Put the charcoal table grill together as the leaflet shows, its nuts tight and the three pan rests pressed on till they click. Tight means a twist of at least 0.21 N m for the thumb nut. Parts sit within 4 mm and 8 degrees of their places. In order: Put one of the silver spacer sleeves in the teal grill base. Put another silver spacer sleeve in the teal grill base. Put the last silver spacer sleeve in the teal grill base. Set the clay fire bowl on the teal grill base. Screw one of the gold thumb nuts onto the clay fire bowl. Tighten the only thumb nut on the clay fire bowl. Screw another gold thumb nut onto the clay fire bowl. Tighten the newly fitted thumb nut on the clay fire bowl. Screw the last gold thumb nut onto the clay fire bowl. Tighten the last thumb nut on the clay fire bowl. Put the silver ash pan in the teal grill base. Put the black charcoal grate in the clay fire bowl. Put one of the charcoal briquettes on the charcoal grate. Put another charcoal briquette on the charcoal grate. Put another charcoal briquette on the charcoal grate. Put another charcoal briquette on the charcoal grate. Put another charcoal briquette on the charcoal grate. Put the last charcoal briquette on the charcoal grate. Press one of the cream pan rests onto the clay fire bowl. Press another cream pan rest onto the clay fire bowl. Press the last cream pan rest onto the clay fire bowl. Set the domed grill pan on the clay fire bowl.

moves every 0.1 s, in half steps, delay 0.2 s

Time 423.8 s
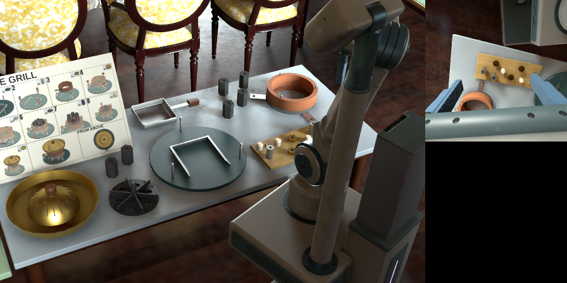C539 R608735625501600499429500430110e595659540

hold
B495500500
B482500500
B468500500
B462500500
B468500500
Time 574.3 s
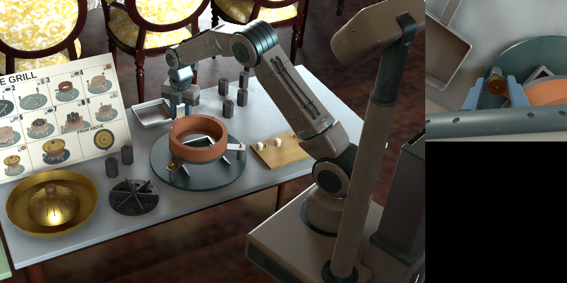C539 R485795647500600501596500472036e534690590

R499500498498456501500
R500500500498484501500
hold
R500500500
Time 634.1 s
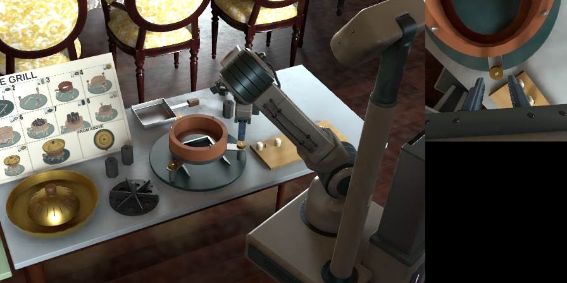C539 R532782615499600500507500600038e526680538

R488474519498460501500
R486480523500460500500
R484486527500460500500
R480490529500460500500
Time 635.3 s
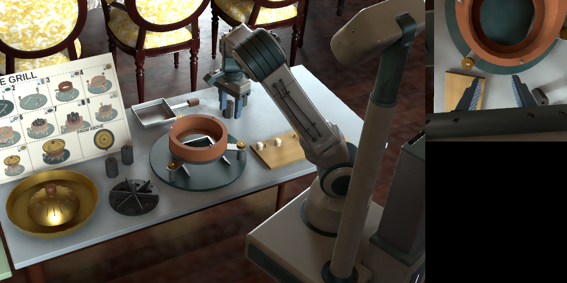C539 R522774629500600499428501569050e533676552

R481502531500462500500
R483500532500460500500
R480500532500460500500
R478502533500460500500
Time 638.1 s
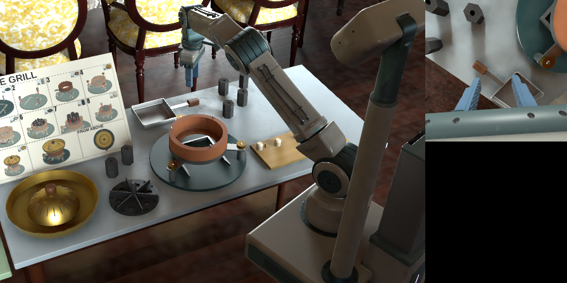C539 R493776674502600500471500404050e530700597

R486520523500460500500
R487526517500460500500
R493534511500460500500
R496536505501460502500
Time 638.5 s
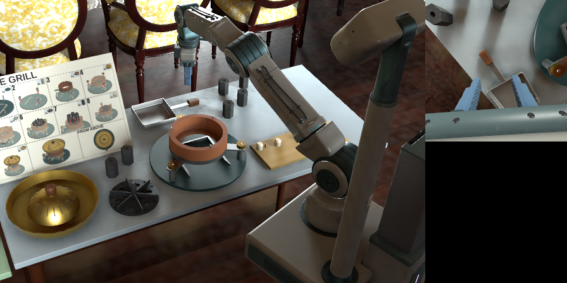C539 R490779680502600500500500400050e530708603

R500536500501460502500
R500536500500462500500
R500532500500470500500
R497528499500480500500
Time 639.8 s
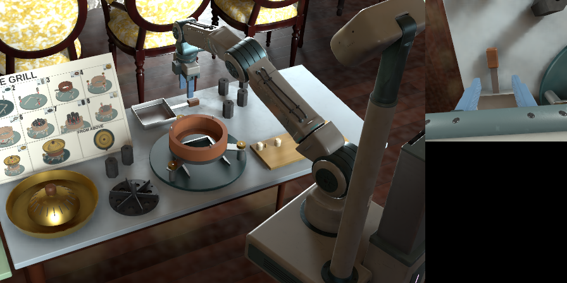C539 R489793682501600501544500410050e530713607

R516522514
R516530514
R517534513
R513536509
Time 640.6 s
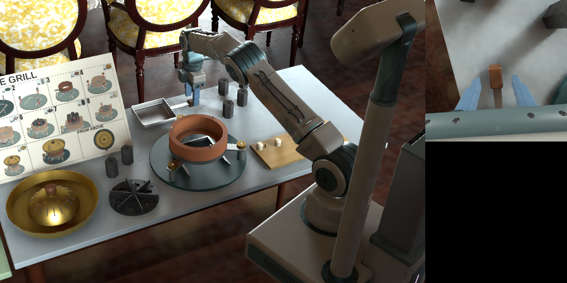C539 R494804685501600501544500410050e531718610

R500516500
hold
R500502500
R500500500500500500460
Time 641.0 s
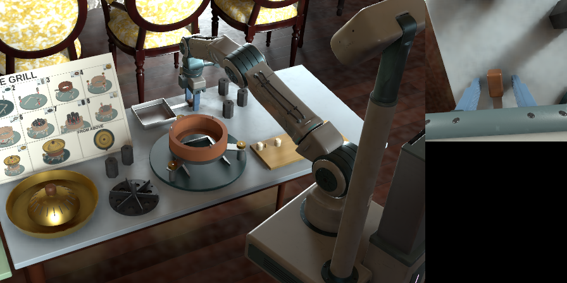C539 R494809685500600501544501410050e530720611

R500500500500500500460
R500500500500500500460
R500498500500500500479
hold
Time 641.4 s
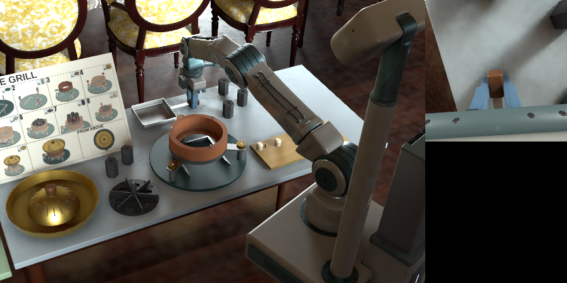C539 R494809685500600501544501410021e530720611

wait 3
R500496500
R500492500
R500484500
R500478500
R500474500
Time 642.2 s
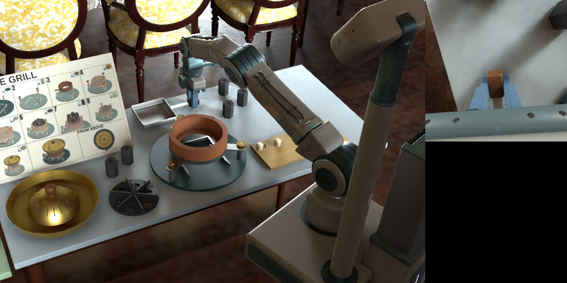C539 R494808685501600501544500410022e530720611

R500474500
R500480500
R500488500
R500494500
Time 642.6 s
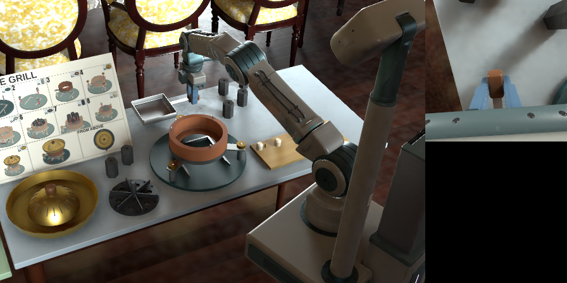C539 R494803685501600501544501410022e531718610

hold
R500498500499500503500
hold
R499496498
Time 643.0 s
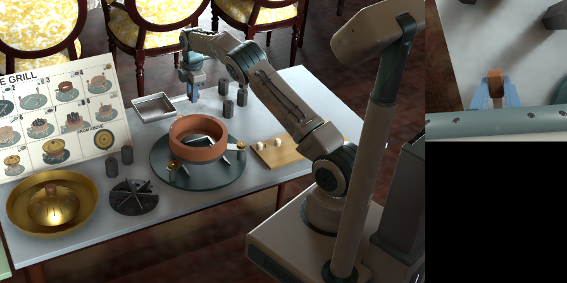C539 R494802685501600501544501410022e531717610

R499490498
R499480498
R502464499
R503450498
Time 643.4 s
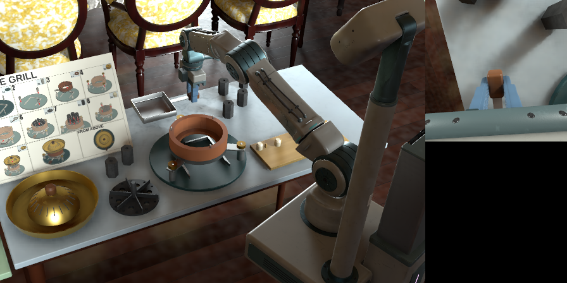C539 R494801685501600501544501410022e531717610

R506440498
R506434501
R504430502
R503430501
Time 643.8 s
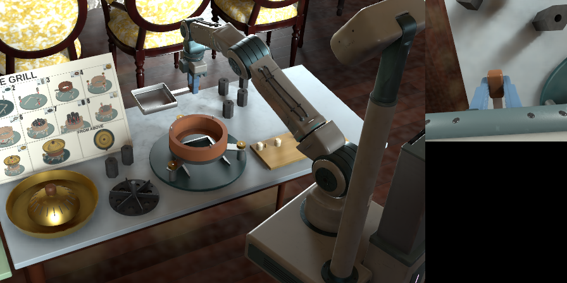C539 R494791685501600501544501410022e532712609

R503436501
R503444501
R503460501
R503474498e498498497
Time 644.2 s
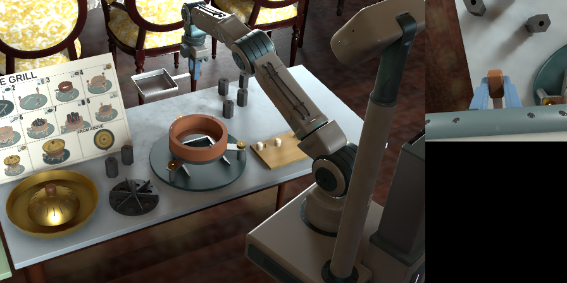C539 R495777686501600501544501410022e535707608

hold
hold
hold
R500498500
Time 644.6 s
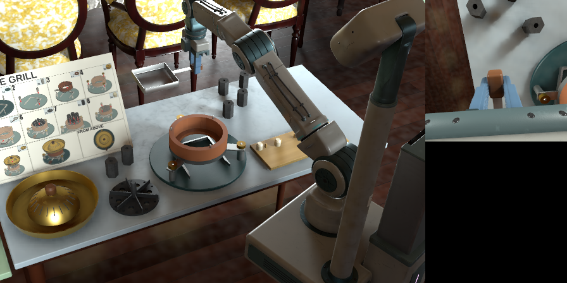C539 R495773685501600501544501410022e535707607

B499500500
B490500500
B475500500
B460500500
B453500500
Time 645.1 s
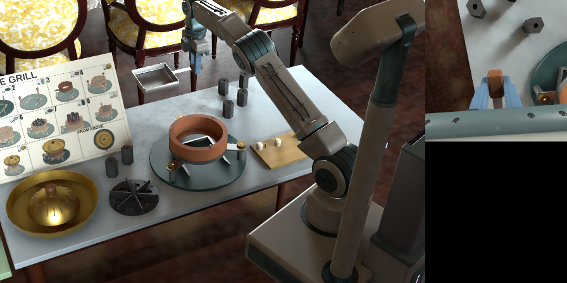C539 R496773685501600501544501410022e536707606

B456500500
B468500500
B485500500
hold
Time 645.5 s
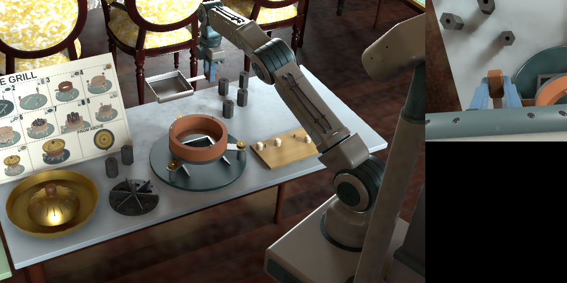C539 R509773672501600501544501410022e548707594

hold
hold
hold
hold
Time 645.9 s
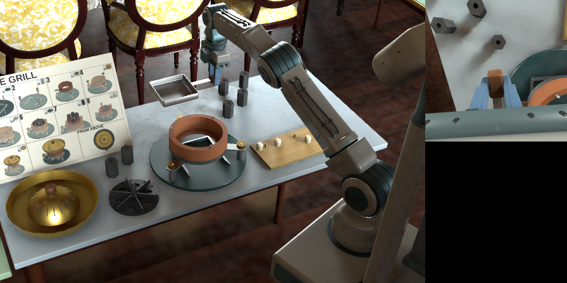C539 R511773670501600501544501410022e551707591

hold
R504498491498504501500
R506498480499508503500
R507496462499514503500
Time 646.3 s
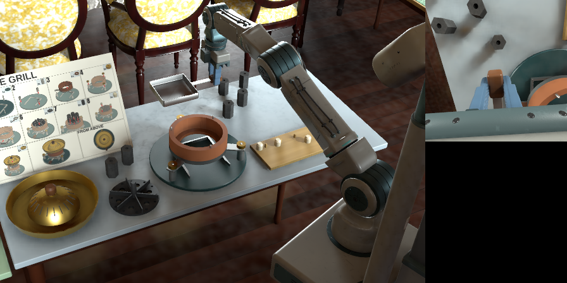C539 R511773670501600501544501410022e551707591

R509496447498522501500
R511498434498528501500
R512500426500530500500
R511496420498532501500
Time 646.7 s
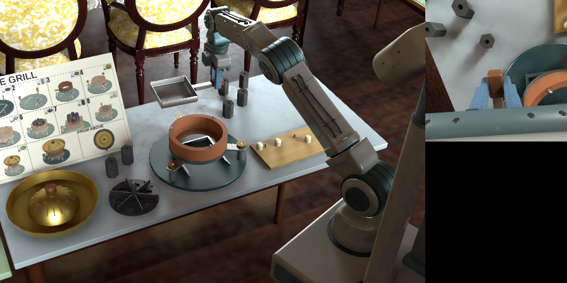C539 R513773663500600501534501406022e551699584

R511496420498532501500
R513496423498532501500
R515496422498532501500
R514496420498534501500e509460435
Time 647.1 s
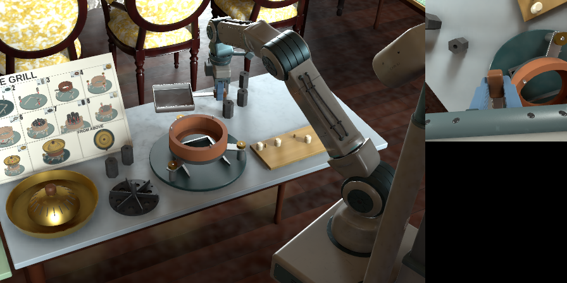C539 R515773647501600501512501401022e551687571

R514496420498534501500
R514496420499532503500
R516496424499532503500
R516498421498532501500
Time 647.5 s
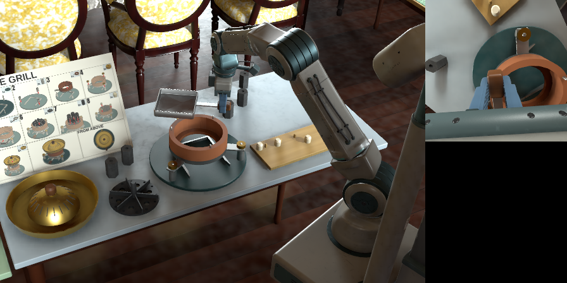C539 R518773630501600500487501401022e553679558

R514498420498532501500
R514498420500532500500
R516496421500532500500
R515498422498532501500
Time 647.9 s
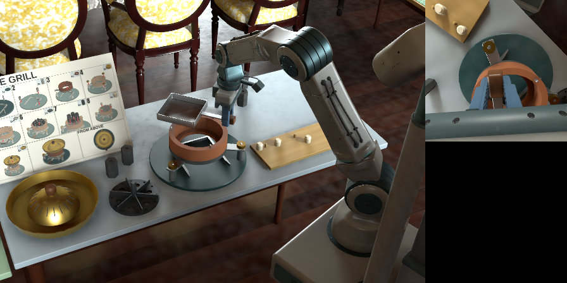C539 R521773614501600500464500407022e558671547

R512498422499532503500
R513498423501532502500e537478453
R512500422501532502500
R511500420498532501500
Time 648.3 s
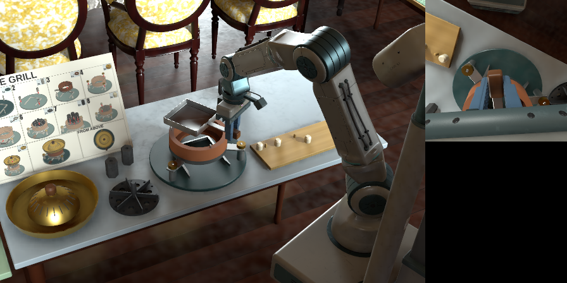C539 R524773597501600499442500418022e566666537

R515498422498532501500
R516496421500532500500
R516496421501532502500
R516498421501532502500
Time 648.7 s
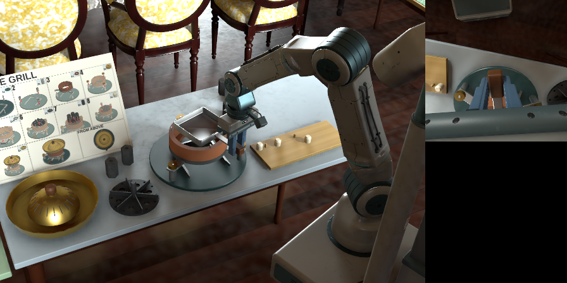C539 R527773581501600499424500434022e574662529

R517498423500530500500
R516498424500518500500
R515502427
R512524436
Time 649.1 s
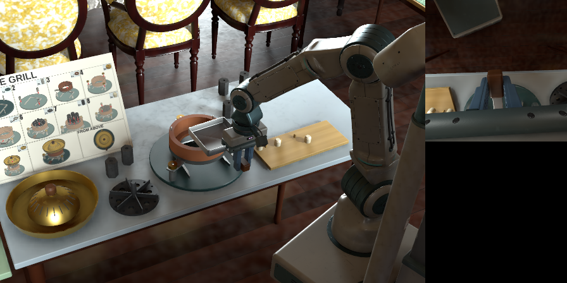C539 R530772566500600499413500451022e587658528

R508548450
R503566472
R502574492
R499578503
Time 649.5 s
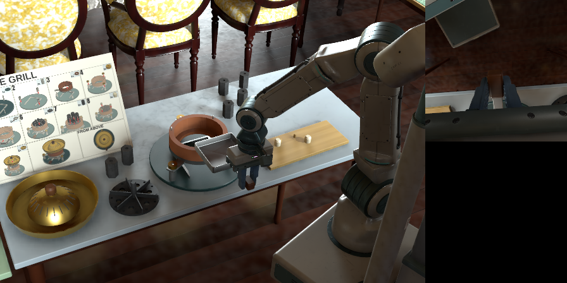C539 R533777551501600499410500456022e591658527

R498578504
R499572503
R499560503
R501542502
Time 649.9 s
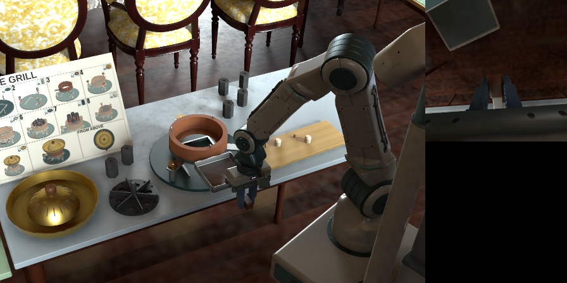C539 R533794549501600498410500456022e573662522

R503524501e473514498
R502510499
hold
hold
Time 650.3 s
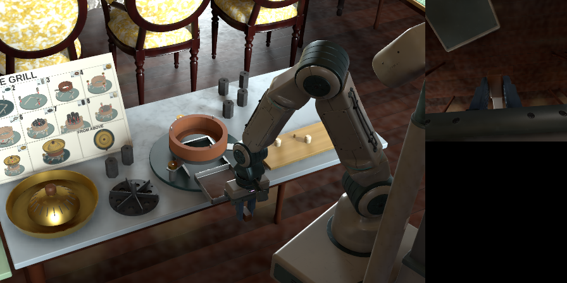C539 R533804550501600498410500456022e562667523

hold
R498500504503500501500
R498502508
R493504516503502501500
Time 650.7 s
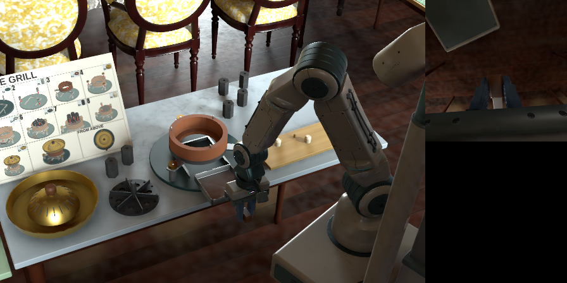C539 R533804550501600499410500456022e562667523

R489504521504502500500
R485504526
R485504528504502502500
R487502532
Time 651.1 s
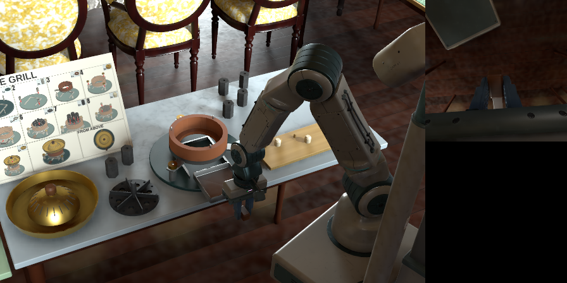C539 R531805553501600500410501457022e559668523

R485500533
R484498531
R487498532
R487498532
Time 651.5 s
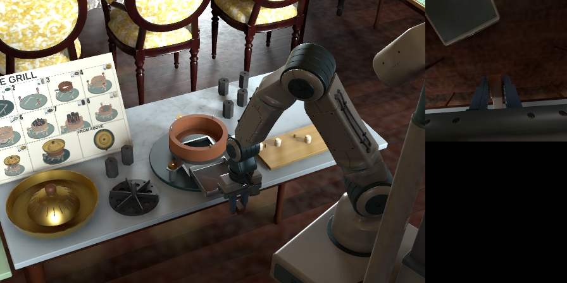C539 R528806559500600500410501457022e556670526

R485498533
R484498531
R484498531
R484498531
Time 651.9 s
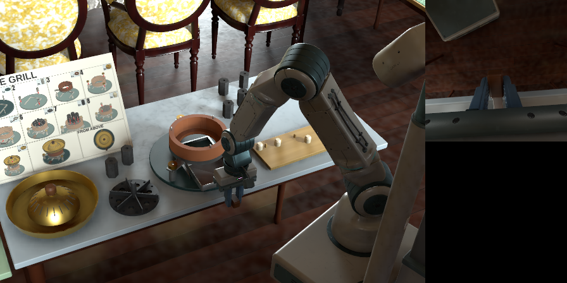C539 R525806566501600500410501457022e554672529

R484498531
R485498533
R485500533
R485500533
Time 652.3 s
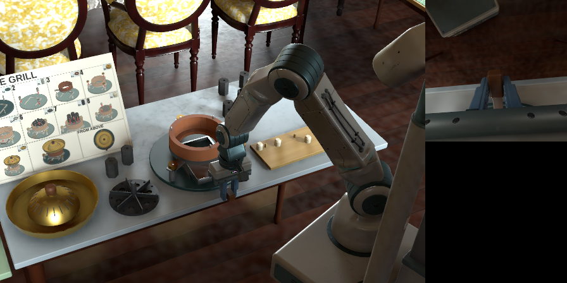C539 R522805572501600500410501457022e551674532

R486498530
R487498527
R488498526
R491496520
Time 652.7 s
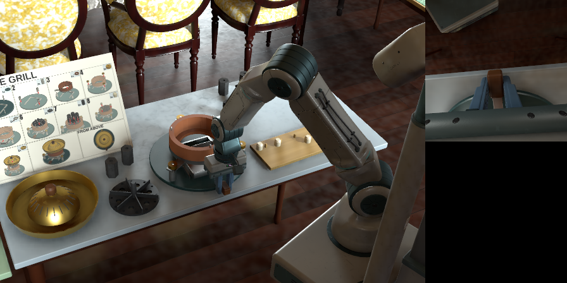C539 R519806578501600500410501457022e548676535

R496498512
hold
hold
R500498500
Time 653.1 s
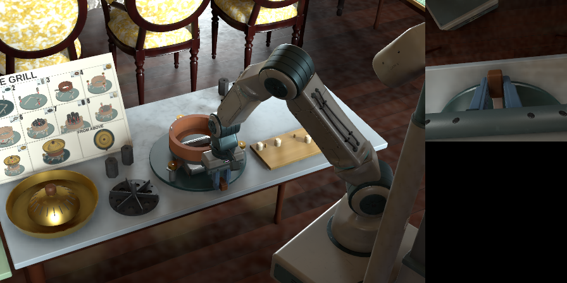C539 R517805582501600501410501457022e547677537

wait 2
R499498503
R497498507
R496500509
R496500512500500500500
R494500513
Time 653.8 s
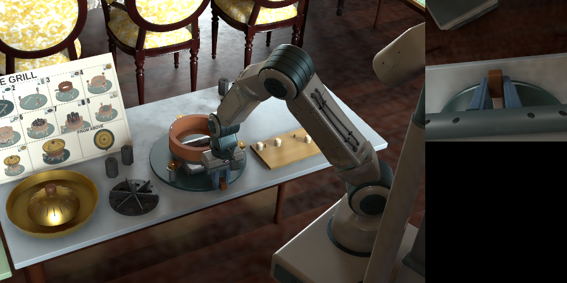C539 R517805582501600501410501457022e547677537

R494500513
R496500509500500500500
R497500507
R499500506
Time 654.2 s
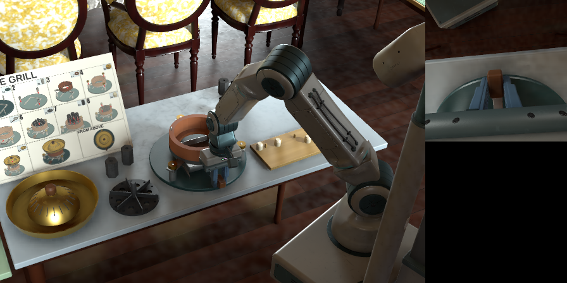C539 R515806585500600500410501457022e546678539

hold
hold
R499502503499500498522
hold
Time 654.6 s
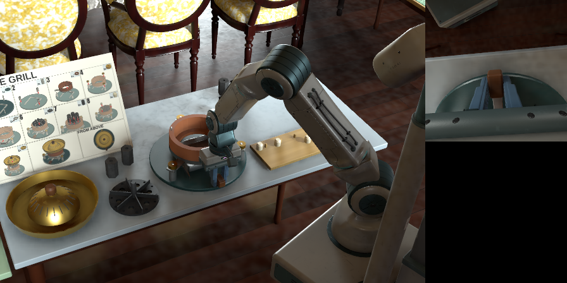C539 R515806585500600500410500457022e545679539

hold
hold
hold
hold
R499490498
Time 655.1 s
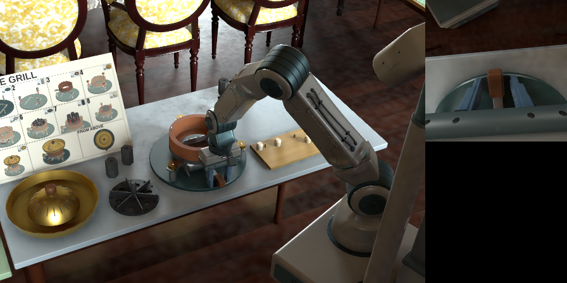C539 R515806586501600500410501457044e545679539

R501480497
R501460497
R502444496
R497434492500498500500
R494430487e538472471
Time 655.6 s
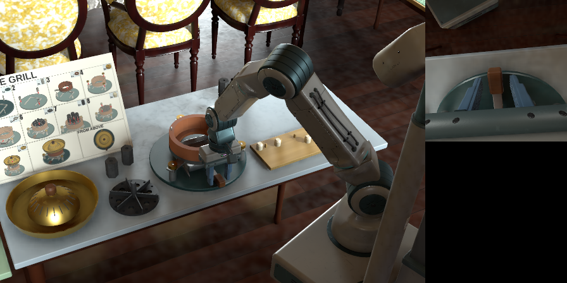C539 R515802585501600500410501457044e547677538

R490428485
R490428485498500501500
R489434490
R491442494
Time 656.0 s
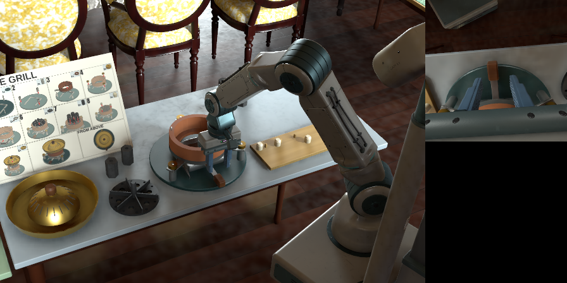C539 R514787583501600500410501456044e556671532

R494458494
R496472498
R497486499
R500496500
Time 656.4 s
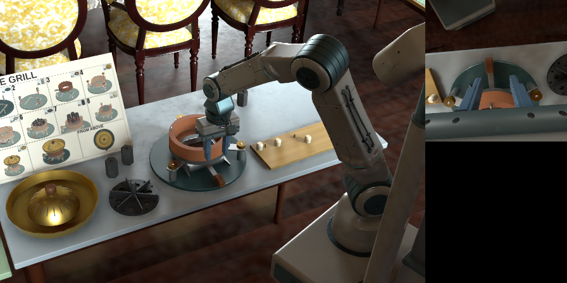C539 R512775581500600499410500456044e563667530

hold
hold
B501500500
B509500500
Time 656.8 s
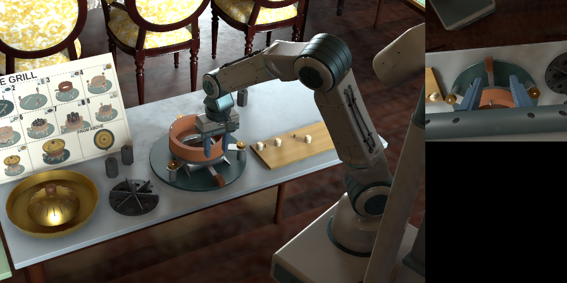C539 R512773581501600499410500456044e564666530

B523500500
B539500499
B551500499
B557500499
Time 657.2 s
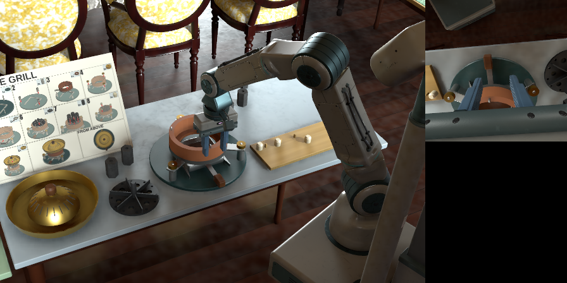C539 R510773584500600499410500456044e561666532

B555500499
B548500499
B535500499
B518500500
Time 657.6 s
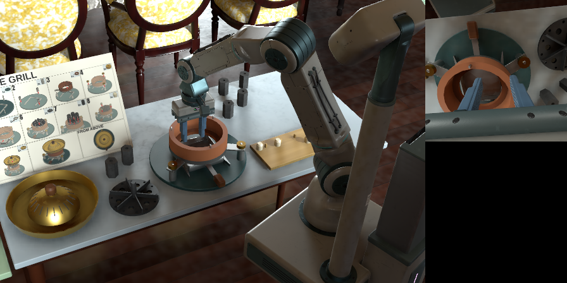C539 R494774600501600499410500456044e545666548

hold
hold
hold
hold
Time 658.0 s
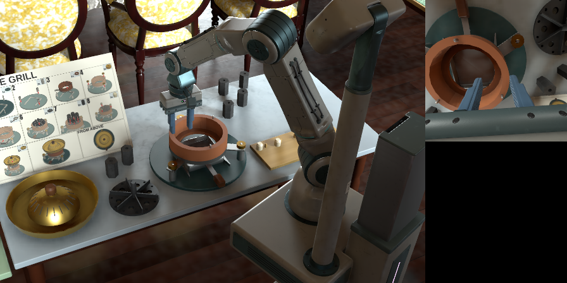C539 R487774607501600499410500456044e538666555

hold
R493500493
R485500484
R471500469
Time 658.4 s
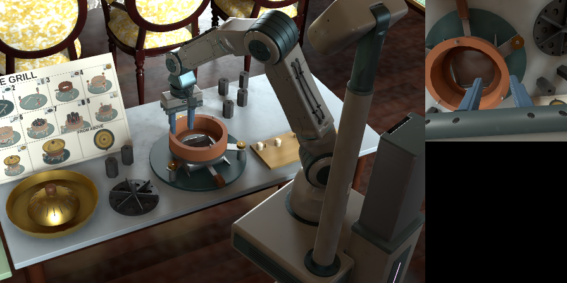C539 R487774607501600499410500456044e539666555

R460498455
R447500439
R440504431
R436504429
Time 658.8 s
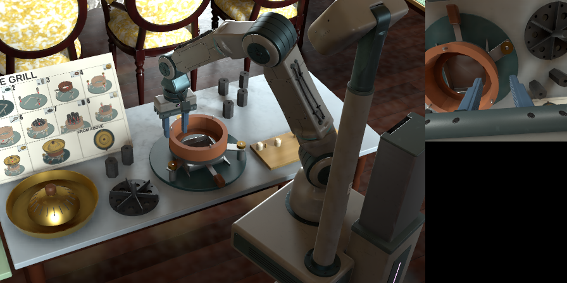C539 R482773600501600499410500456044e537667552

R436504432
R436504432
R436508432e466524465
R443526439
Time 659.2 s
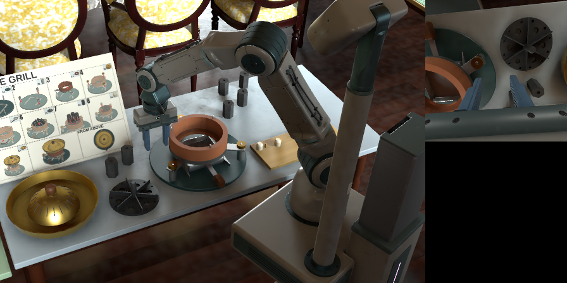C539 R469774586501600499410500456044e532670547

R453548452
R470562472
R486564485
R497550495
